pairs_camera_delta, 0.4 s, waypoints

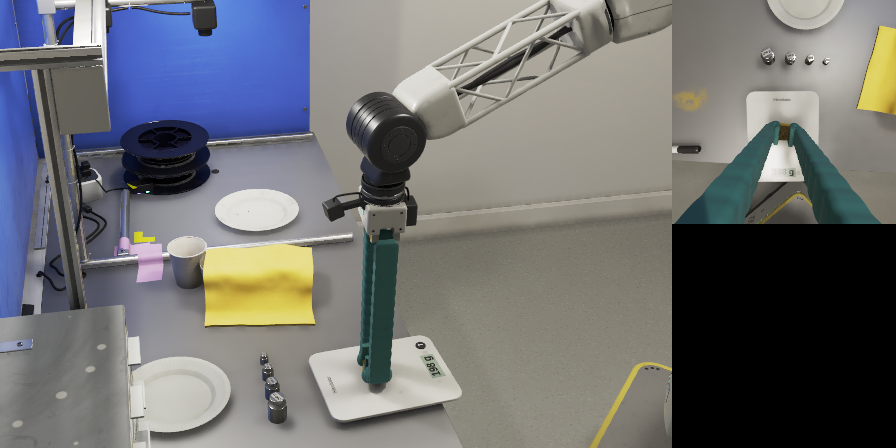R 63 222 1491, -2 86 52, -16 -51 84, 16. Camera 1005, 2 -86 -51

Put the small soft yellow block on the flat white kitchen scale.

position x=+0 y=+1 z=+0 rotation rx=+0.0 ry=-0.5 rz=+0.0 grip=+19
